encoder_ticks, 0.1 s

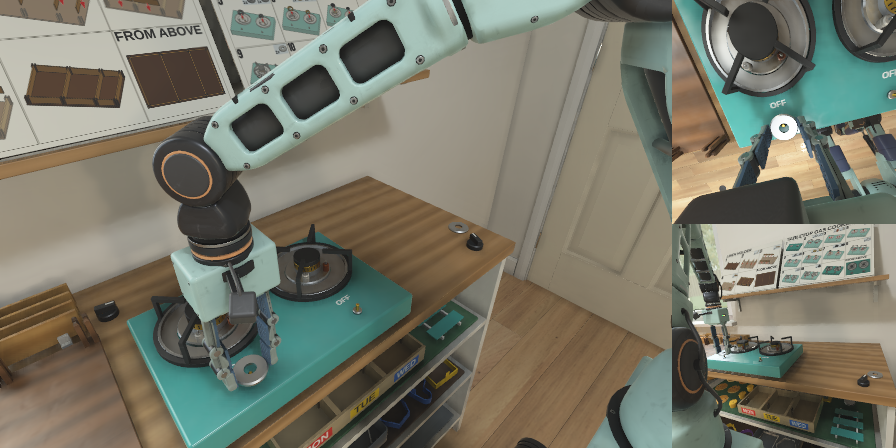R joints -31 27 9 95 -5 58 42, 430 313 878, 0 0 -100, 0 -100 0, 47. Torso joints 231. Base. Camera 101 426 1291, 66 -53 -53, -64 -77 -2
1696,2353,2154,3131,1991,2712,2527,47,231,0,0,2048

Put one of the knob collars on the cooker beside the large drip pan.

1696,2354,2154,3132,1991,2710,2526,37,231,0,0,2048
